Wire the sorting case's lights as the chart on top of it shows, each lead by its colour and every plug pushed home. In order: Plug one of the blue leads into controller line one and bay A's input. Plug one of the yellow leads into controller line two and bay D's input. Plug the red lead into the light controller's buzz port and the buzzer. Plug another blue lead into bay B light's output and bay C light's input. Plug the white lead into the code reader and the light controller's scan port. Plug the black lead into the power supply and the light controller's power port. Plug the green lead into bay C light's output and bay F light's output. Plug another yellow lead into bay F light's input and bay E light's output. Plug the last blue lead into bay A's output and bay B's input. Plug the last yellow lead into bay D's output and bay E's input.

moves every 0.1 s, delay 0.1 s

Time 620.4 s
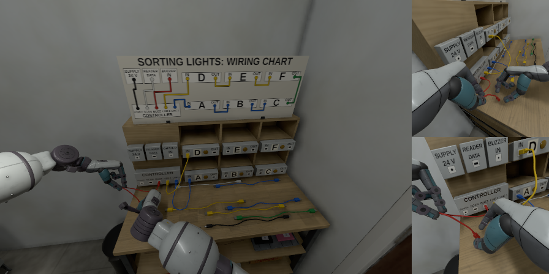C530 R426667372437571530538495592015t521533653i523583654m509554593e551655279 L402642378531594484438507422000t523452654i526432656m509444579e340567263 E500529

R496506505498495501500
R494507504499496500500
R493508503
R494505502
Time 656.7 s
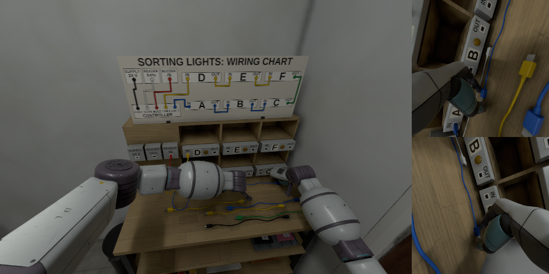C530 R615673412545585527449499586016t521532654i523584655m508554593e615645266 L522674401449585515472500404016t521467653i523416655m509446592e439590330 E500529

R498500497499510501500 L503501498500491498500
R498499498499510501500 L502500498500491499500
R498501498499509501500 L502500498500491499500
R498500498499509501500 L502500499500491499500
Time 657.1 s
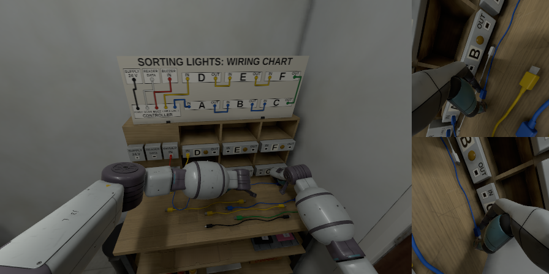C530 R614674411546586520461499592016t521532654i523584655m508554593e610647267 L523674400450586508485500401016t521467653i523416655m509446592e443592329 E500529

R498499497500510501500 L503500499500490499500
R498500497500510501500 L503500498500490499500e512501500
R498501498499509501500 L502501498500491499500
R499500499499508501500 L502500499500492499500
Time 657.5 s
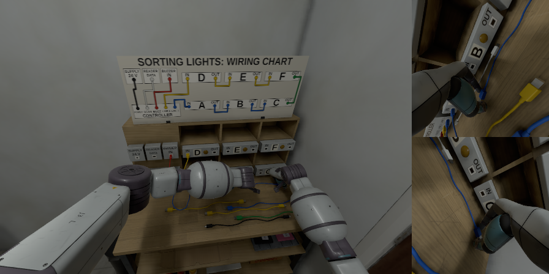C530 R613674409546588513475499597016t521532654i523584655m508554593e605649268 L524674399451587500499500400016t521467653i523416655m509446592e448593329 E500529

R498500499499508501500 L502501499500492499500
R498501498500507500500 L501500499500493499500
R499500499500505500500 L501500499500495499500
R500500499500503500500 L501500499500497500500i500501500
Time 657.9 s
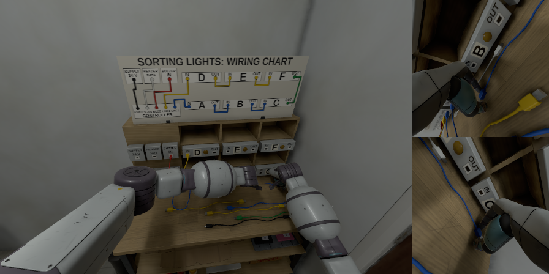C530 R613674408546588507485499599016t521532654i523584655m508554593e602650269 L524674398453588495510500401016t521467653i523416655m509446592e451595328 E500529

R500499500500502500500 L501500500500498500500
hold
hold
hold
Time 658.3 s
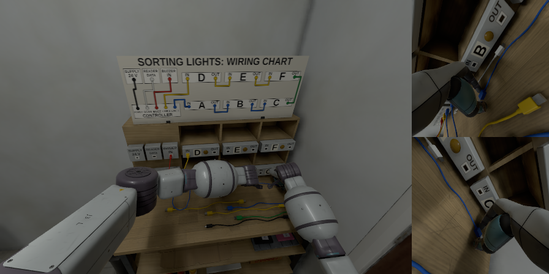C530 R613674408546588506488500599016t521532654i523584655m508554593e602650270 L525674398453588494513500401016t521467653i523417655m509446592e452595328 E500529

R500500500499500501500 L500500500500499500500
R500500500499500503500 L500500501500497500500
R501499501500500505500 L500500502500494500500
R501499501499501506500 L500500503500492500500
R501499501499501506500 L501501504500491500500
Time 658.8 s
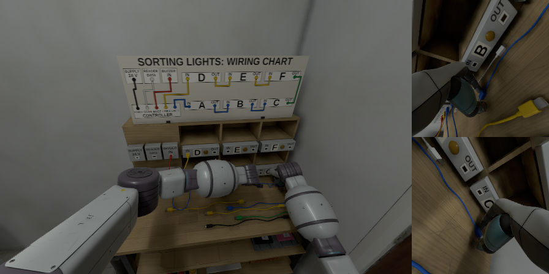C530 R613674408542591505488500599016t521532654i523584655m508554593e602650270 L525674398454588491519500402016t521467653i523417655m509446592e455596328 E500529

R501499501499500507500 L501501504501490500500
R501500500499500507500 L500501503501490500500
R502499501499500507500 L500501503500491500500
R501500501499500507500 L500501503500491500500i500499500
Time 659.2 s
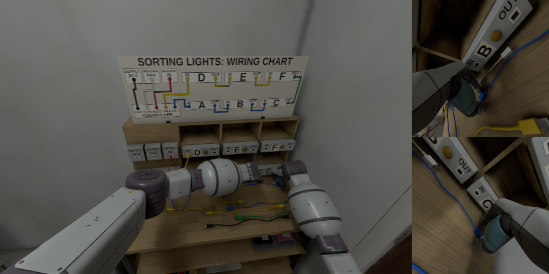C530 R613673408533594504489500599016t521532654i523584655m508554593e602649272 L525674400456588485533500405016t521467653i523417655m509446592e461597327 E500529

R501500501499501506500 L500501503500492500500
R501501500499501505500 L500502503500493500500e512498499
R501500500500500504500 L500502503500495500500
Li500498500
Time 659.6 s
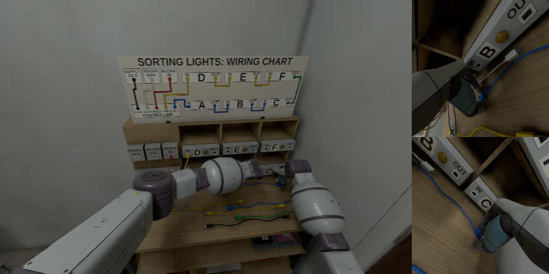C530 R613674409525597502489500599016t521532654i523584655m508554593e602648273 L525674401458589480543500410015t521467653i523418654m509446592e466596327 E500529

hold
Li499497500
hold
Li499496501
hold
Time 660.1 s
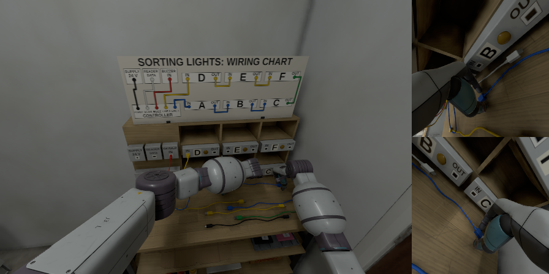C530 R613674409524597503489500599016t521532654i523584655m508554593e602648273 L525674401458588479544500410015t521467653i523418654m509446592e466597327 E500529

L500503500500501500500t501497500i500499501
Lt501500500
L499503500499501500500t500501500i500499500
hold
hold
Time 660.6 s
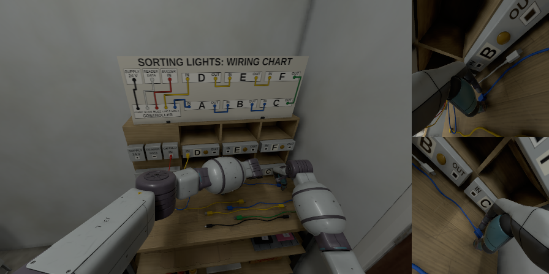C530 R613674409524597503489500599016t521532654i523584655m508554593e602648273 L525674401458588480544501410015t521467653i523418655m509446592e466597327 E500529

Lt500498500i500499501
Lt500495500i500502501
Li500503500
Lt500496500i501505500
Lt500496500i501506500
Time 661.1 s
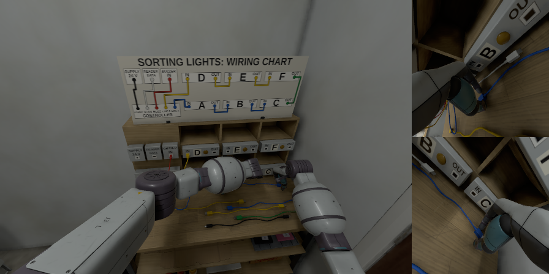C530 R613674409524597503489500599016t521532654i523584655m508554593e602648273 L525674401458588480543501410011t521463653i523419655m509446592e466596327 E500529

Lt500496500
Lt500496500i501507500
Lt500496500i501508499
Lt500496500i501509499
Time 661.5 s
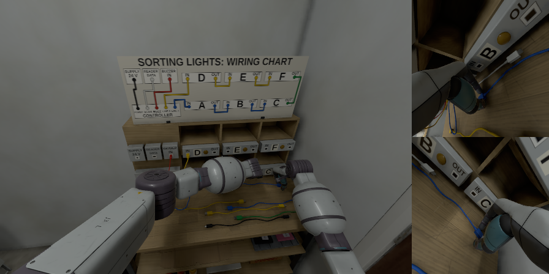C530 R613674409524597503489500599016t521532654i523584655m508554593e602648273 L525674401457588480543501410005t522459653i523421656m509446592e466596327 E500529

Lt500496500i502510499
Lt500497499i501509498
Lt501488496i503517494m500500497
L501503499t502480492i504524490m500501496
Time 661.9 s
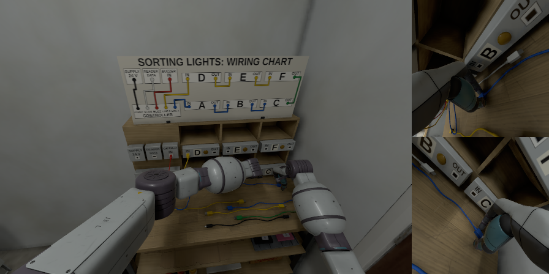C530 R613674409524597503489500599016t521532654i523584655m508554593e602648273 L525674401457588480544501410002t522457653i523424656m509446592e466596327 E500529

Lt502478492i504526490
R500500501 L501502499i505525490m500500496
Lm500500496
Lt503478492m500500496
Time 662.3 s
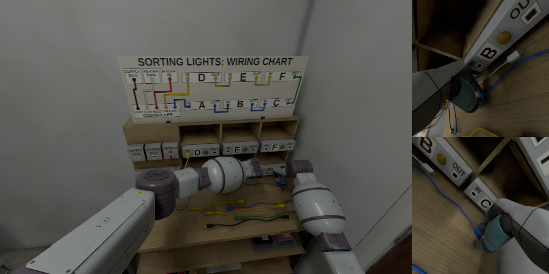C530 R613674409524597503489500599016t521532654i523584655m508554593e602648273 L525674401457588480544501410000t521455653i524426655m509446587e466596327 E500529

Lm500500496
hold
Lt505478492m500500496
hold
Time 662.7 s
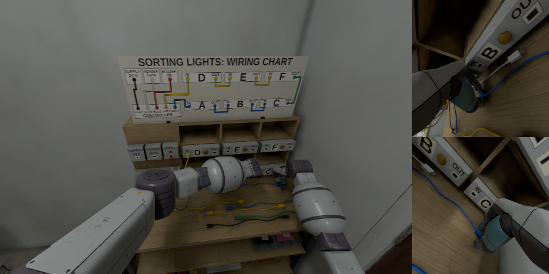C530 R613674409524597503489500599016t521532654i523584655m508554593e602648273 L525674401457588480544501410000t520455653i527426655m509446583e466596327 E500529

hold
Lm500498498
hold
hold
R500501501499501500500
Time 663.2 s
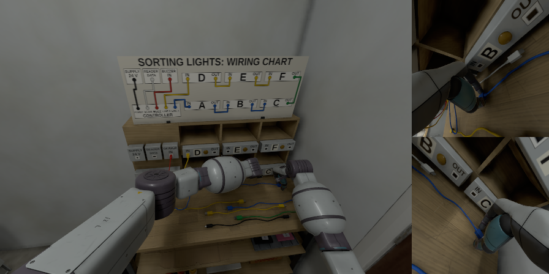C530 R613674409524597503489500599016t521532654i523584655m508554593e602648273 L525674401457588480544501410000t521455653i527426655m509444579e466596327 E500529

R500501501499502499500 L501503499
R500501501500503497500 L501502499t506478492i501524491
R500500501500505496500 L502501499
R499500502500506496500 L501499500500501500500
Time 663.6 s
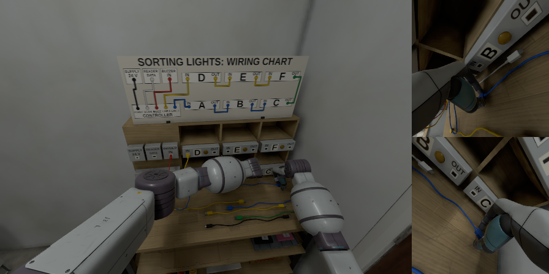C530 R613674409527596501494501600016t521532654i523583655m508554593e601649273 L525674401458588480544500410000t522456653i524426655m509444579e466596327 E500529

R498500502500506495500 L500497500500503500500t504484495i503518494
R499502501500506495500 L499498499500506500500t503490497i502511497m500500499
R499501501500505496500 L500499498499509500500
R499501501499504497500 L500499499499510500500
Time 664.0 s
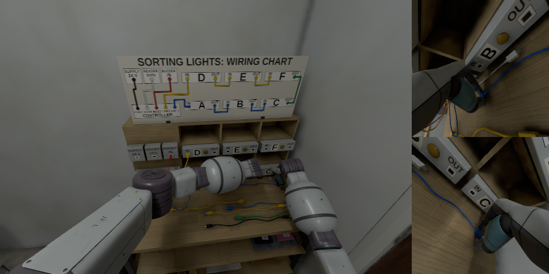C530 R613674409533594498502501600016t521532654i523583655m508554593e598649274 L525673401456588483536500407001t524456653i524425656m509444578e462596327 E500529

R499501501499504497500 L500499499500511500500t501490497
R499501501500504497500 L500500499500511499500
R499501501500504497500 L500500499500511499500
R499501501500504497500 L501500499500511500500
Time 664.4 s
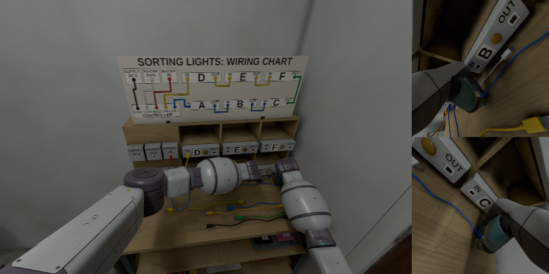C530 R613674410536593496507501600016t521532654i523583655m508554593e596649276 L525672401454588489523500403001t524456653i524425656m509444578e457595328 E500529

R499501501500504497500 L500500499500511500500e486494503
R499502500500504497500 L500500499500511500500
R500501500499503497500 L500498499500511500500t501489497i502514496m500500501
R499501501499503497500 L500499498499511499500t500490497i501513496
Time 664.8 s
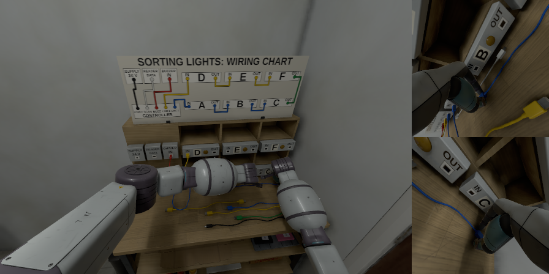C530 R613674410539592494513501599016t521532654i523583655m508554593e594649277 L525672401452588498506501400001t524456653i524425656m509444578e451593329 E500529

R500500502500504497500 L500499499499511499500
R500500501500504497500 L499500499500511500500t501488496i502513496
R500500501500504498500 L500500498500511500500t501490497i502512496
R500501501500504497500 L499500499500511499500
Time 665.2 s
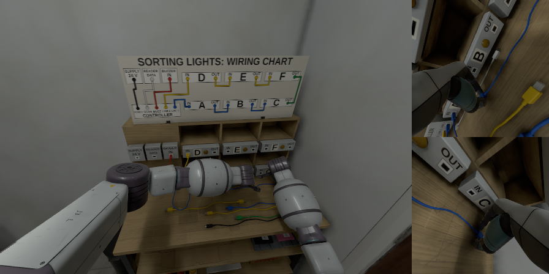C530 R613674410542590491519501598016t521532654i523583655m508554593e592649279 L525671400453588506488500401001t523456653i524425655m509444579e444591329 E500529

R499501501500503497500 L500499500500510499500
R498502501499503498500 L500500500499509500500t501488496i502513496e489494501
R499501501499502498500 L500500500499507500500t501490497i502512497
R500501500500501499500 L500500499500505500500t501488496i502513496
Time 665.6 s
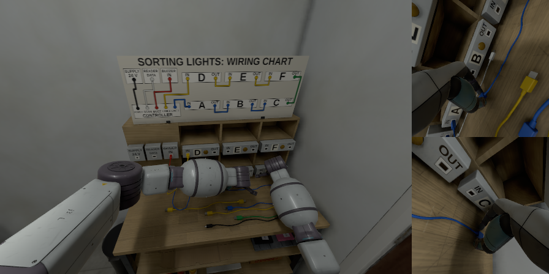C530 R613674411545588488524501597016t521532654i523583655m508554593e591648280 L525671400454588512475500403001t523456653i524425655m509444579e439589330 E500529

R500501500500501499500 L500500499500503499500t501490497i502512496
hold
hold
Lt500489497i502512497
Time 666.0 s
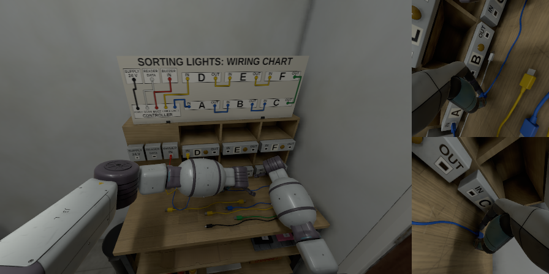C530 R613674411546588488525501597016t521532654i523583655m508554593e590648281 L525671400455588513472500404001t523456653i524425655m509444579e437589330 E500529

hold
hold
R500500500500498500500
R500500500500496500500
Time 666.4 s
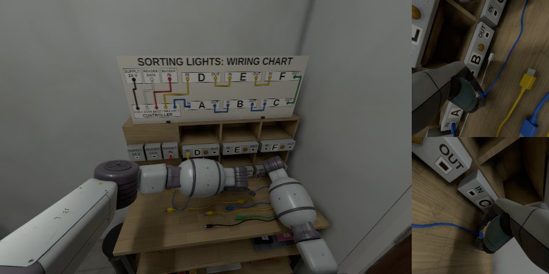C530 R612674411546588488523501597016t521532654i523583655m508554593e591648280 L525671400455588513472500404001t523456653i524425656m509444579e437589330 E500529

R501500499500495500500
R502500499500493501500
R502500499500492501500
R503500499501492500500
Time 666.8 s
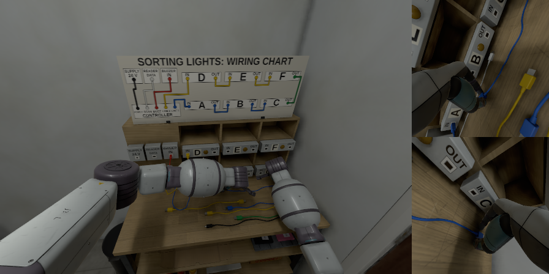C530 R613674410546588493514501599016t521532654i523583655m508554593e594649278 L525671400455588513472500404001t523456653i524425656m509444579e437589330 E500529

R502500499501492500500
R502501499500492501500
R502501500500493501500
R502501500500495500500
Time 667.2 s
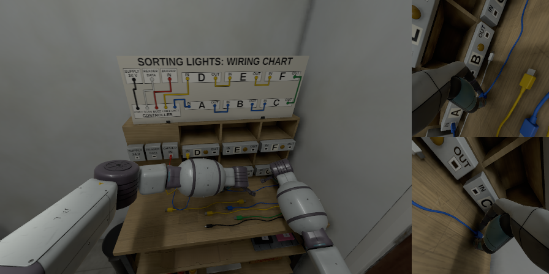C530 R614674411547588499503500600016t521532654i523583655m508554593e598649275 L525671400455588513472500404001t523456653i524425656m509444579e437589330 E500529

hold
hold
Rt500503500i500498500
Rt500506500i500495500
R500500500t500506500
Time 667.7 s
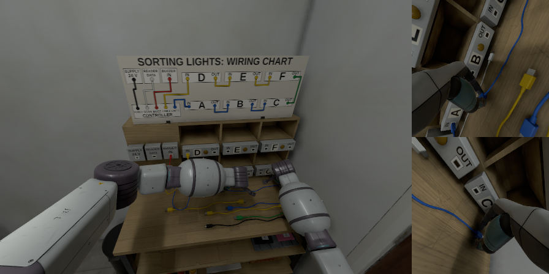C530 R614674411547588500501500600014t521534654i523583655m508554593e598649274 L525671400455588513472500404001t523456653i524425656m509444579e437589330 E500529

Rt500506500i501494500
Rt500505500i501494500
Rt500505500i501494500
Rt500505500i501494500
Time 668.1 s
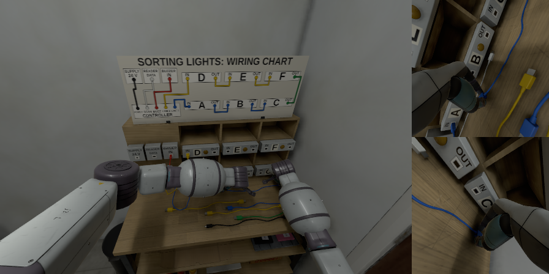C530 R614674411547588500501500600005t521540654i523577655m508554593e598649274 L525671400455588513472500404001t523456653i524425656m509444579e437589330 E500529

Rt500504499i501495499m500500499
Rt501514495i502486495m500500497
Rt502523491i504477491m500499496
Rt503525490i505475489m500500496
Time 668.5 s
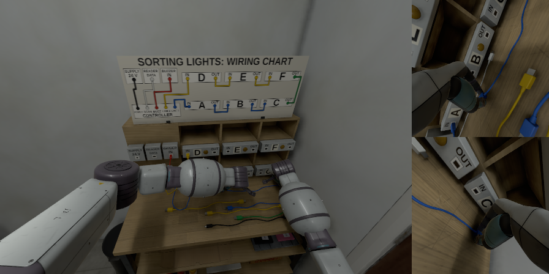C530 R614674411547588500501500600001t521543653i524574655m508554591e598649274 L525671400455588513472500404001t523456653i524425656m509444579e437589330 E500529

Rt503521492i504477491m500500496
Rt503523491i503475490m500500496
Rm500500496
Rm500500496 L500500500
